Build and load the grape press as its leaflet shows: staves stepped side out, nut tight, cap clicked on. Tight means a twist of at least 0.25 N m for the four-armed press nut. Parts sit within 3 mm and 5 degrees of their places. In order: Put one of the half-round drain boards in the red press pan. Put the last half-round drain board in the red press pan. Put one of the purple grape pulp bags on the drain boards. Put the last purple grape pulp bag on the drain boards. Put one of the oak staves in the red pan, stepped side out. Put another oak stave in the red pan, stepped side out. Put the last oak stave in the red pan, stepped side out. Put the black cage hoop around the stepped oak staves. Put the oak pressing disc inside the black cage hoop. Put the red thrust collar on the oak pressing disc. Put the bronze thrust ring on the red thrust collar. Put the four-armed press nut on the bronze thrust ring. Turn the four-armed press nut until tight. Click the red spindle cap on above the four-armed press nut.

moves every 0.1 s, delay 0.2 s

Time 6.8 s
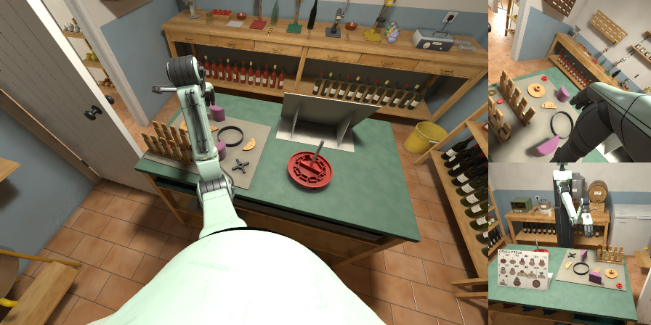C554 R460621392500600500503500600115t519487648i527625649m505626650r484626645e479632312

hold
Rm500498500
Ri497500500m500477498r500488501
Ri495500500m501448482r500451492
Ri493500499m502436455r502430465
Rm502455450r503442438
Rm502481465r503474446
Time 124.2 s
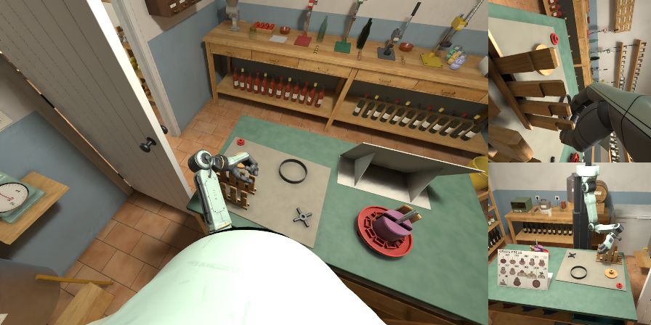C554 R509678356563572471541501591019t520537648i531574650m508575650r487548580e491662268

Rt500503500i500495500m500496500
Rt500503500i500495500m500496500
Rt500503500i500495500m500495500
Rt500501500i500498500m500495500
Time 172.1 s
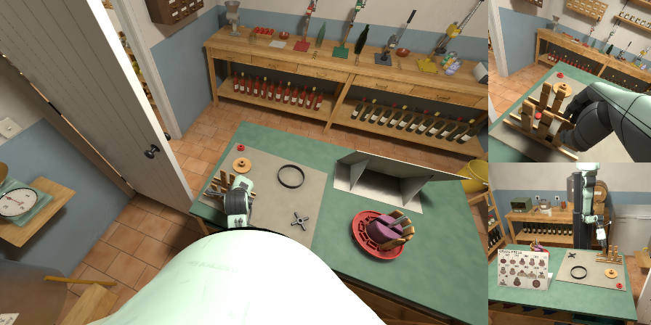C554 R490689341476596511542500591023t519535649i530578650m508577650r487549579e503666226

Rt501503500i500496500m500498500
Rt501506500i500493500m500495500
Ri500493499
Rt500505500i500493499m500495500
Rt500505500i500494500m500495500
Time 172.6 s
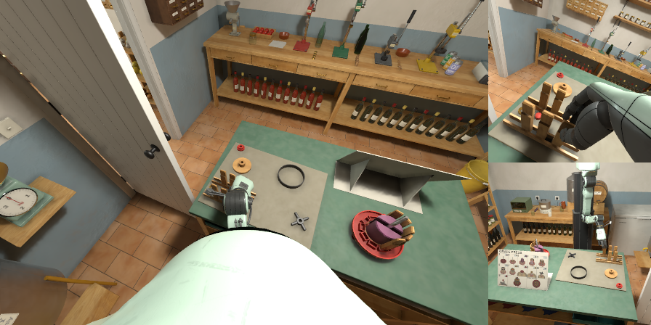C554 R490689341476596511542500591015t520539649i530573651m508574650r487549579e503666226

Rt500505500m500495500
Rt500500499i500499500m500495500
Rt500506498i500496498m500498498
Rt501516495i499492497m500495497r500500497
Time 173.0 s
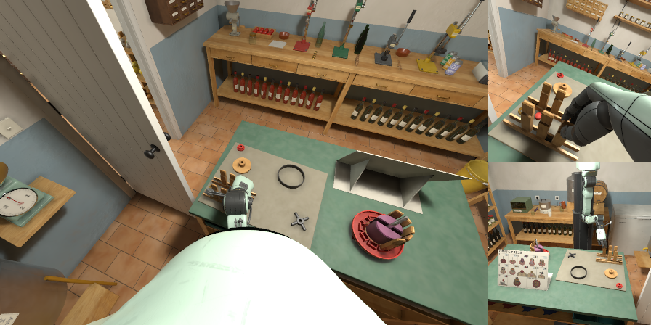C554 R490689341476596511542500591007t520543649i531567651m508569650r487549579e503666226

Rt502525491i498489496m500492495
Rt503526490i497488495m499489495r500500496
R500499500i497487495r500500497
R500491500r500500497
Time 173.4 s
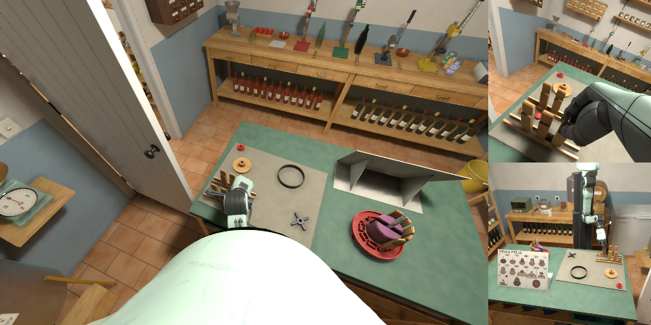C554 R490689341476596511542500591004t520545648i531566650m508568650r487549577e503666226

R500483500r500500497
R500481500r500501497
R500482500
R500489500r500501497
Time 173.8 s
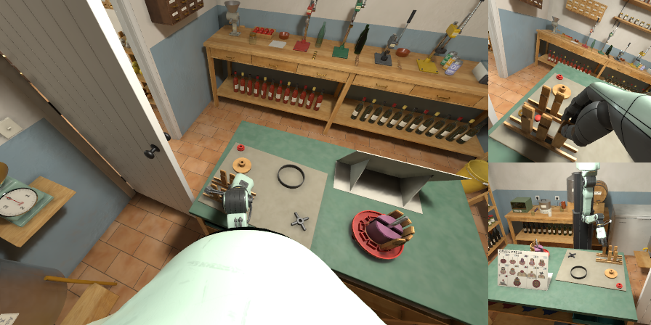C554 R490685341476596511542500591004t519545648i531566650m507568649r487549573e502667227

R500497500500500500500
Rr500501497
hold
R501499500
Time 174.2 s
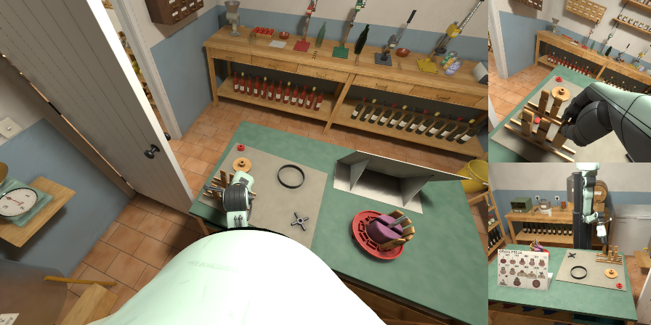C554 R490681341476596511542500591004t519545648i531566650m507568649r487550569e502667230

R509497499
R519494497500501500500
R532490495500502501500
R542487493499502501500
R547487492
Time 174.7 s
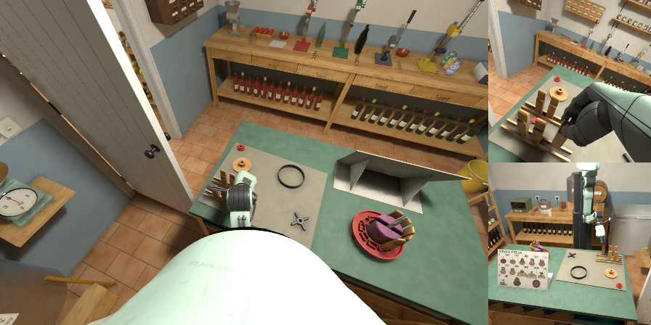C554 R494680341476596511543500590004t519545648i531566650m507568649r487551568e502667229

R548488491499502500500
R548489489499503500500
R548491487500503500500
R549493486500503499500
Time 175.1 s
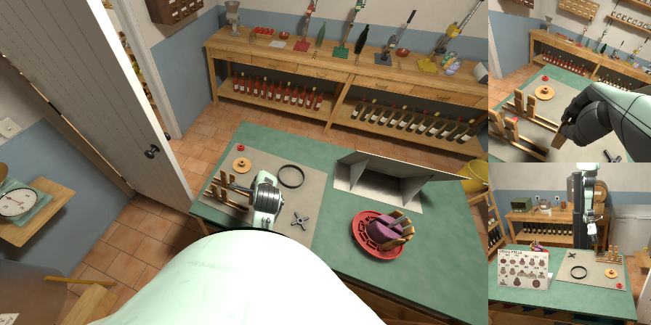C554 R514674337474596511545502589003t519545648i531566650m507568649r487551568e500667232

R550495484499503499500
R551498481499504499500
R552500480500504499500
R552501479500504499500
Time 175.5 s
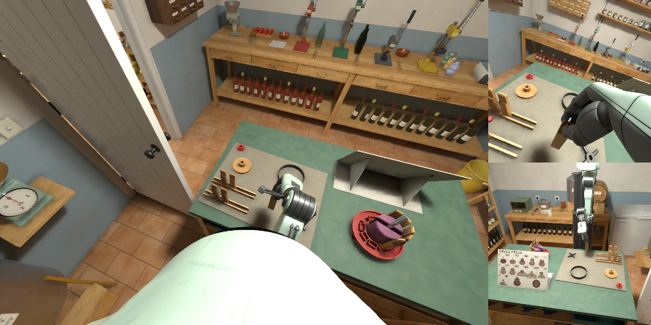C554 R536671331475596512549502587003t519545648i531566650m507568650r487551568e501667237

R554500478500505498500
R558500476499505498500
R560500476499505499500
R561499477500505499500i497486495r500501500
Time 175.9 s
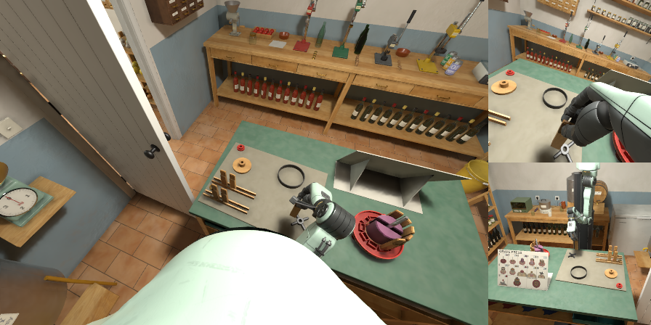C554 R559671321476596515554500584003t519545648i531566650m507568650r487551568e505667242

R561499477500504499500
R561499478499504499500
R562498479499504499500
R562499479500504499500
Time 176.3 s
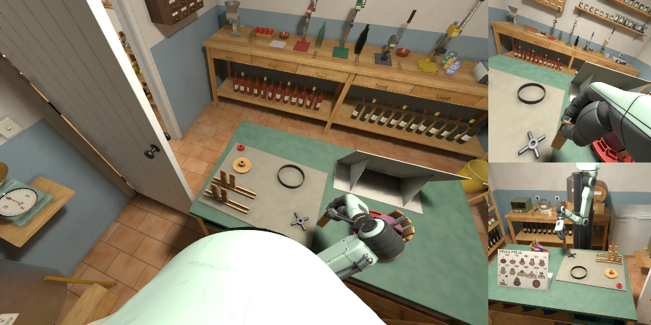C554 R586670311478596517560500580003t519545648i531566650m507568649r487551568e519665246

R561501479500505499500
R561502480500505498500
R558504482499504498500
R549507485499504499500
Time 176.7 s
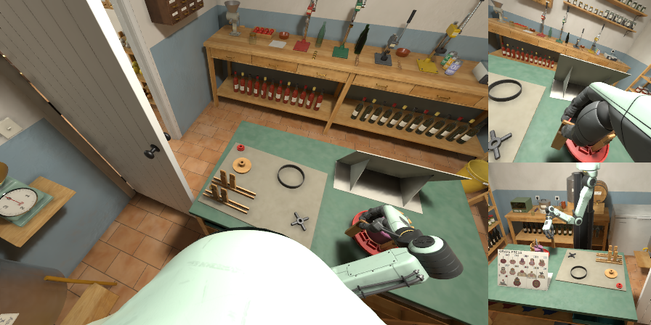C554 R613670301479596518564500577003t519545648i531566650m507568650r487552568e537660247

R537510490
R521513496
R508513500
R501508501500501499500
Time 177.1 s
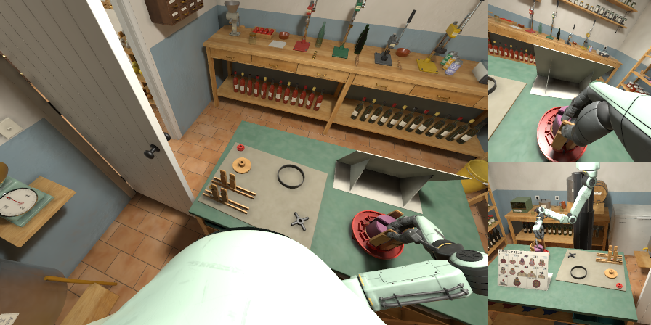C554 R634673294479596519568500574003t519545648i531566650m507568650r487552568e551654246

R499503501500501499500
hold
hold
hold
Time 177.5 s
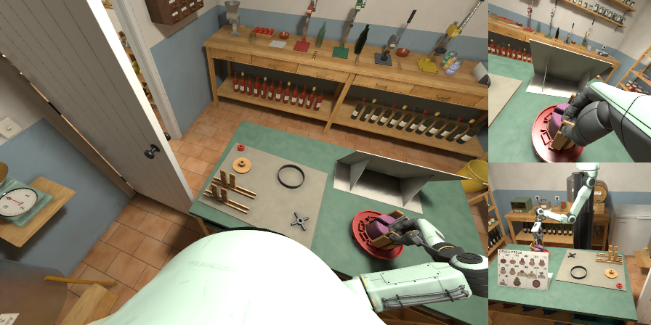C554 R637677294480596519568499573003t519545648i531566650m507568650r487552568e552654246

hold
Rt504524491i497486494
R500499500
hold
hold
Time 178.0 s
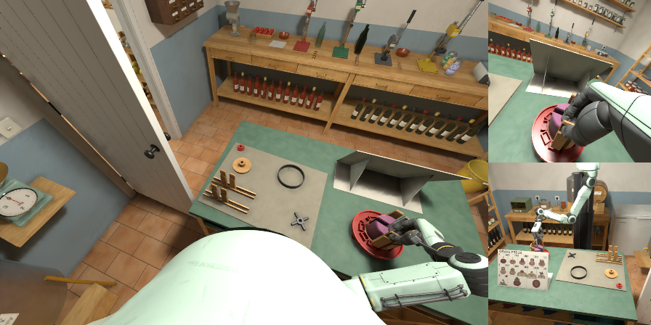C554 R637677294481596519568499573003t519545648i531566650m507568650r487552568e551654246

hold
R500500501501501500500
R501500501501502500500
R501501500501502500500
R501503500
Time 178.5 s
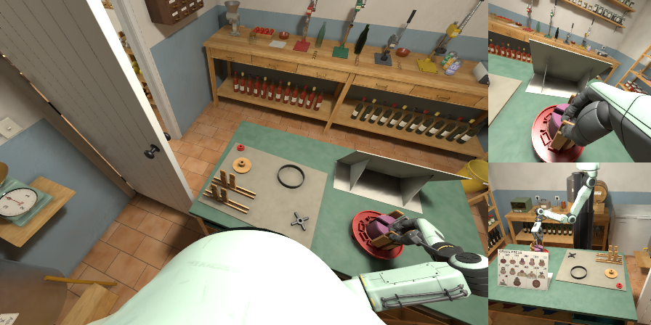C554 R637677295481596520569499573003t519544648i531566650m507568649r487552568e551654246

R501505500
R500505500
R500505500
R500505500
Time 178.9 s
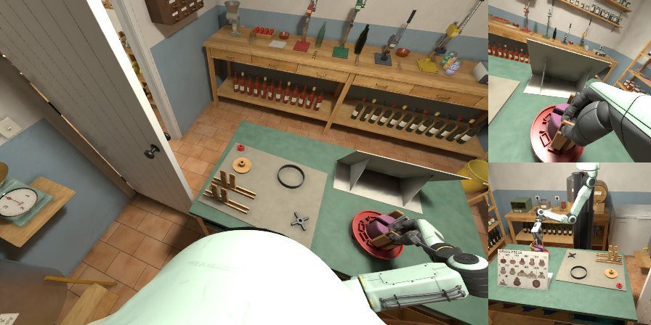C554 R638678295481596521570498571003t519544648i531566650m507568649r487552568e551654246

R500505500
R499505500
R499505500
R500505500
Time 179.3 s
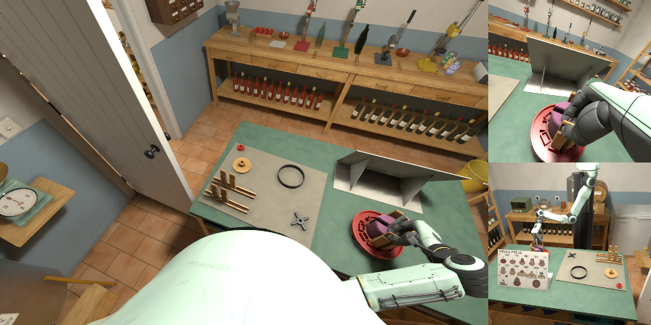C554 R638681295481596521570498571003t519544648i531566650m507568649r487552568e550655246

R500504500
R500504500
R500505500
R500505500
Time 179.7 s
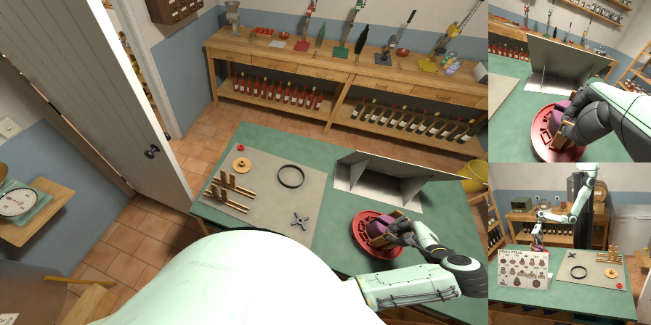C554 R638683295481596521570498571003t519544648i531566650m507568649r487552568e549655246

hold
hold
Rt503518494i498490496m500493497
Rt501505499i499497499m500498499
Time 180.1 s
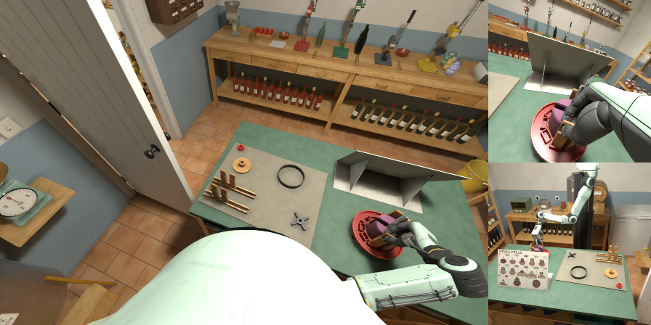C554 R638684295481596521570498571003t519544648i531566650m507568649r487552568e549655246

Rt500499500i500501500m500501500
hold
Ri500501500m500501500
Rt500500499m500501500
Rt500497500i500503500m500503500
Rt500494500i500509500m500506500r500498504
